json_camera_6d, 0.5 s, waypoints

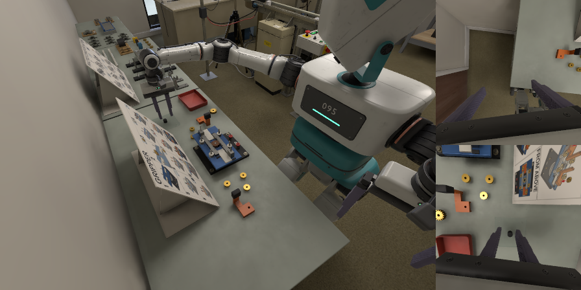R -242 -142 951, 5 68 73, -91 32 -24, 39. L 324 180 418, 5 68 73, -70 -50 51, 128. Base. Camera 651, -5 -68 -73
{"right": {"position": [-0.242, -0.142, 0.951], "rotation": [0.402, 0.659, -0.635, -0.915, 0.323, -0.243], "gripper": 0.039}, "left": {"position": [0.324, 0.180, 0.418], "rotation": [-0.710, 0.537, -0.455, -0.702, -0.496, 0.511], "gripper": 0.128}, "base": [0.000, 0.000, 0.000]}

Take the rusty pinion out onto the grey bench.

{"right": {"position": [-0.148, -0.118, 0.856], "rotation": [-0.188, 0.726, -0.661, -0.981, -0.102, 0.167], "gripper": 0.039}, "left": {"position": [0.324, 0.180, 0.418], "rotation": [-0.710, 0.537, -0.455, -0.702, -0.496, 0.511], "gripper": 0.128}, "base": [0.000, 0.000, 0.000]}
